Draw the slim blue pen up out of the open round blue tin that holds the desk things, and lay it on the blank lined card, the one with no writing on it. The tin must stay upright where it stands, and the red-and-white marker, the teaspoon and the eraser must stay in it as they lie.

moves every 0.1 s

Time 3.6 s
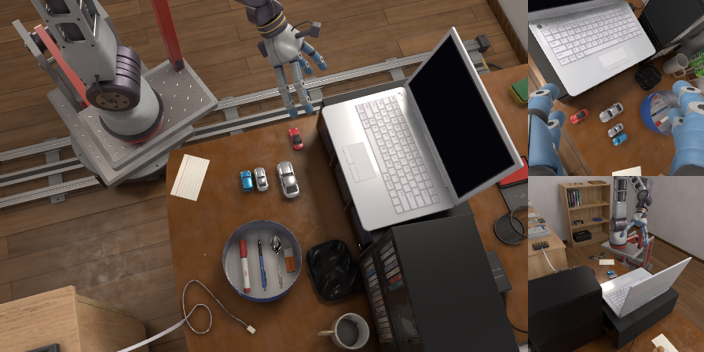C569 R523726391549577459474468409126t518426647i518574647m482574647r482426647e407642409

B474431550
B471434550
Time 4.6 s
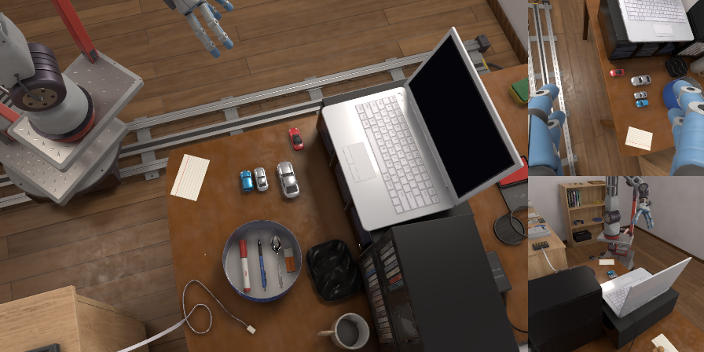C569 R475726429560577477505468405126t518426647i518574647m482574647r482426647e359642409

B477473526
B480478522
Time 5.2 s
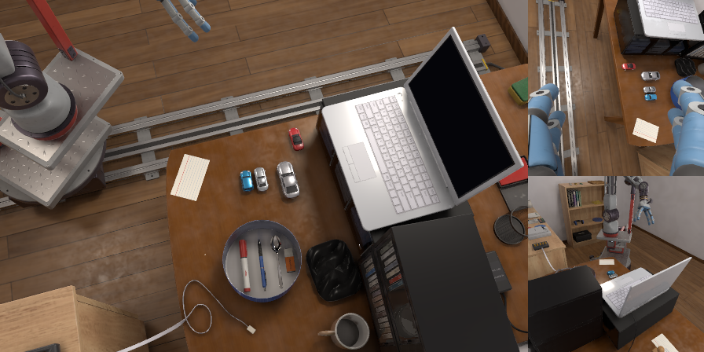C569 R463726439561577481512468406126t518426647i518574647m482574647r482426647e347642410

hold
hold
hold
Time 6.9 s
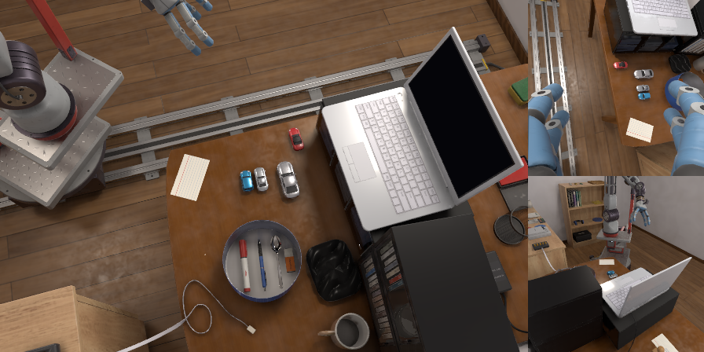C569 R466726426560577479506469405118t518433647i518567647m482567647r482433647e346642410

R513502451503514501500t500510500i500490500m500490500r500510500
R513502451504516501500t500508500i500490500m500490500r500510500
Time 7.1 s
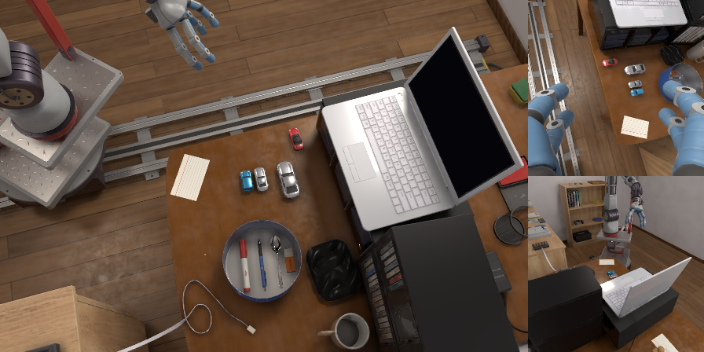C569 R469727416557579475496472404105t518439647i518561647m482561647r482439647e347642411

R514504451504518501500t500506500i500489500m500489500r500511500
R514505450504518500500t500505500i500489500m500489500r500511500
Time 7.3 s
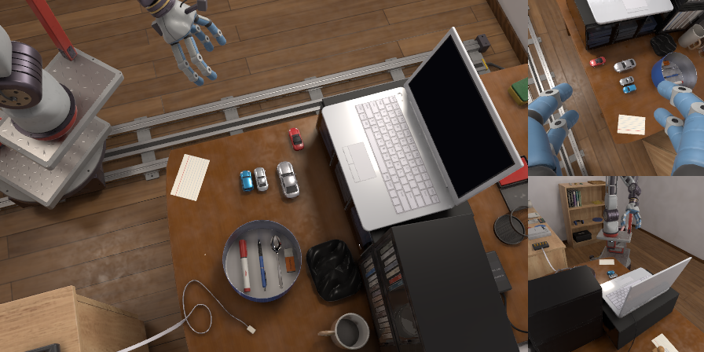C569 R471727408553580472487474404098t518442647i518556647m482556647r482444647e350642411

R514507451503518500500t500506500i500489500m500489500r500511500
R513507451503518500500t500507500i500489497m500489497r500511497
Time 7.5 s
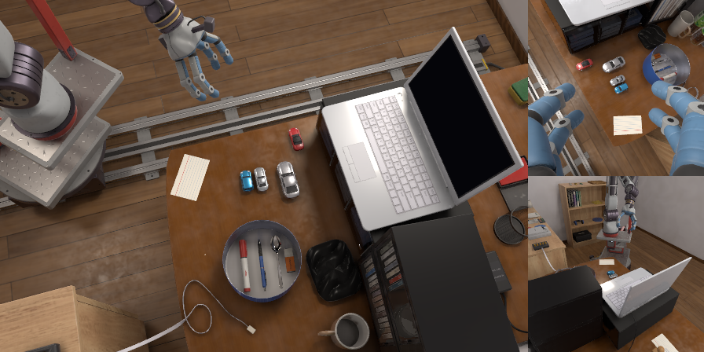C569 R473729397549581467475477406088t518446647i518549647m482549647r482451647e355642412

R513509452503518500500t500508500i500489492m500489492r500511492
R513510451504519500500t500508500i500489488m500489488r500511488
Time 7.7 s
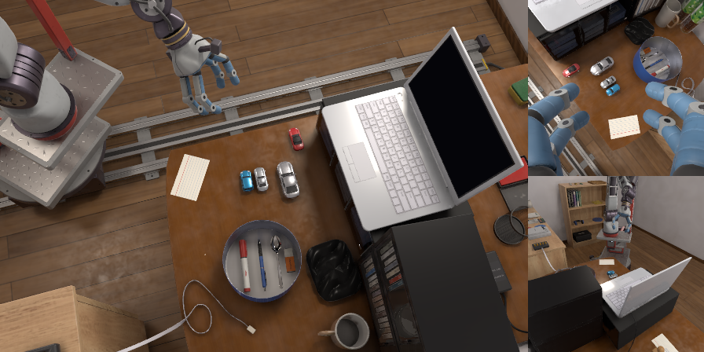C569 R477731384543582463459481411072t518452647i518539642m482539642r482461642e361642411

R514512452504519500500t500508496i500490487m500490487r500510487
R513513453503518499500t500509493i500490491m500490491r500510491
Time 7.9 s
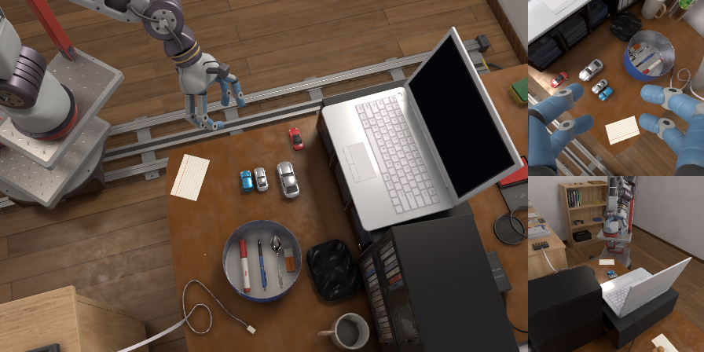C569 R479734373538583460447484417059t518457645i518533634m482533634r482467634e368643410

R513515453503518499500t500509489i500491495m500491495r500509495
R513517453503518499500t500509487i500497498m500497498r500503498
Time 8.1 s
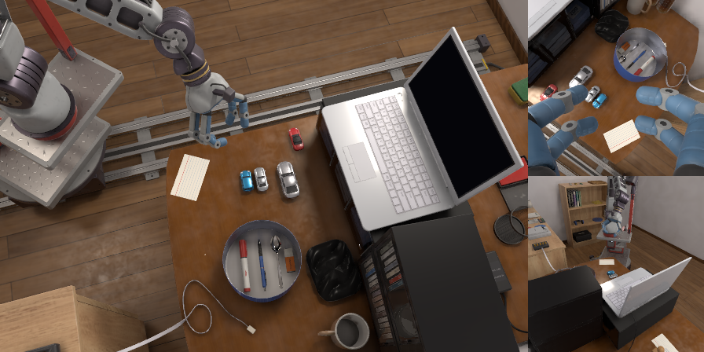C569 R482737363533584457436486424048t518464638i518528631m482528631r482472631e374645407

R513518454503518499500t500509490i500497499m500497499r500503499
R512519455503518499500t500509495i500498500m500498500r500502500
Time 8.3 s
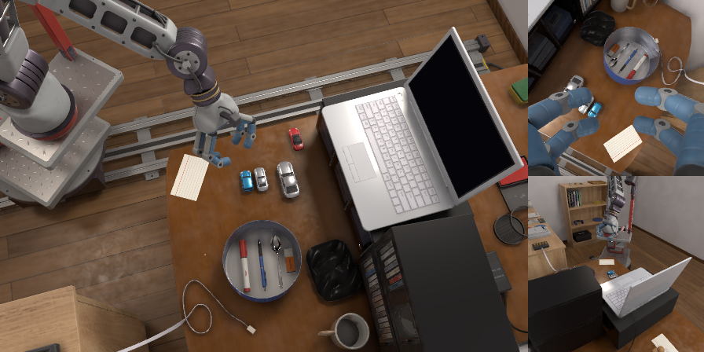C569 R484741353527585455427488433042t518469631i518527630m482527630r482473630e382647404

R512521455503518499500t500506500i500499500m500499500r500501500
R512522456502518498500t500501504i500490497m500490497r500510497
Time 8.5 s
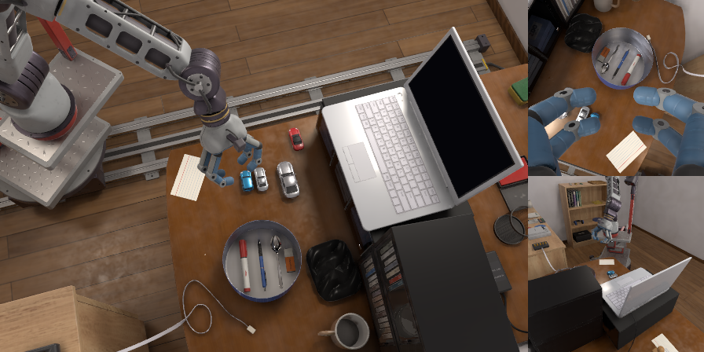C569 R486745346523586455420490440037t518473631i518526631m482526631r482474631e390650399

R513523457502518498500t500494502i500499500m500499500r500501500
R512525457503518498500t500498498
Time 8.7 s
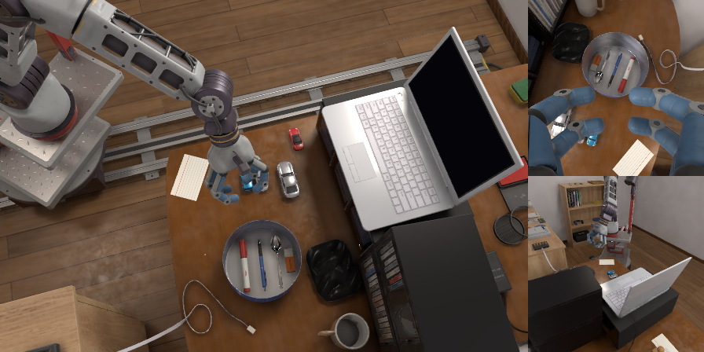C569 R489749337518587453413492452034t518471634i518521629m482521629r482479629e397654395

R512526458503517498500t500503497
R512526459502517498500t500503498
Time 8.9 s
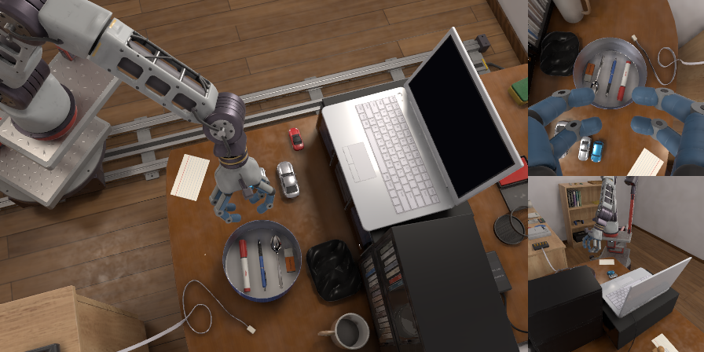C569 R492756325512588454406495466036t518472631i518524630m482524630r482476630e404659389

R511528459502518498500t500502499
R511530460503518498500t500505499i500496499m500496499r500504499
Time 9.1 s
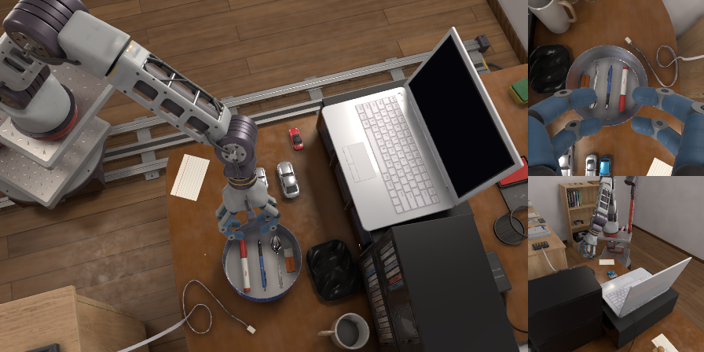C569 R494763316507589454402497479036t518473630i518525630m482525630r482475630e410665384

R511530461502517498500t500502500i500501500m500501500r500499500
R510530462501515498500i500501500m500501500r500499500
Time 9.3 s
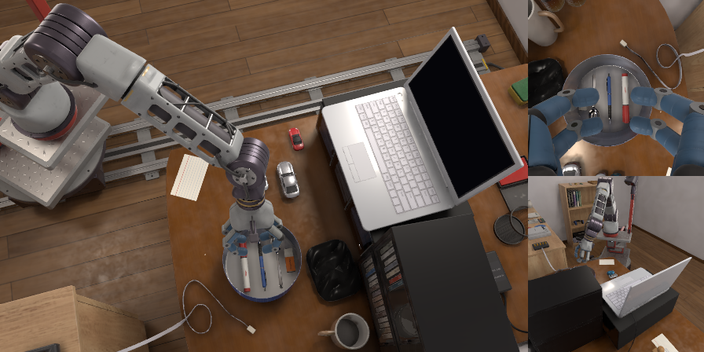C569 R495768310503589455401498489031t518476630i518523630m482523630r482477630e416672378

R509528467501511498500
R507524472501507498500
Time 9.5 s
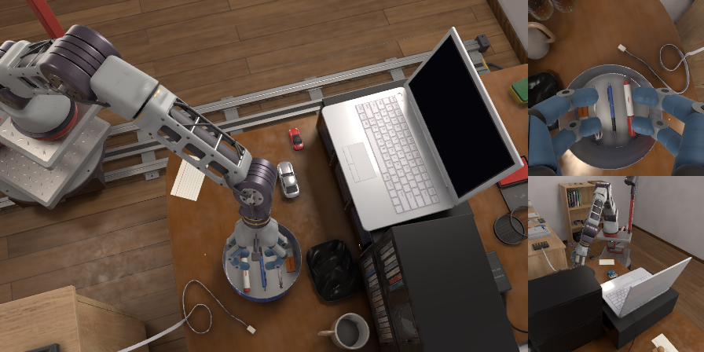C569 R497775301500590456400499499034t518475631i518525630m482525630r482475630e421679372

R506519478
R504514484
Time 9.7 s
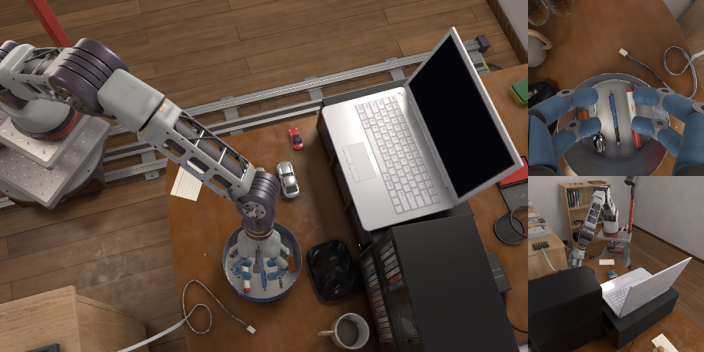C569 R498779297500590456400500501034t518475631i518525630m482525630r482475630e423684369

R503507492500500500500
hold
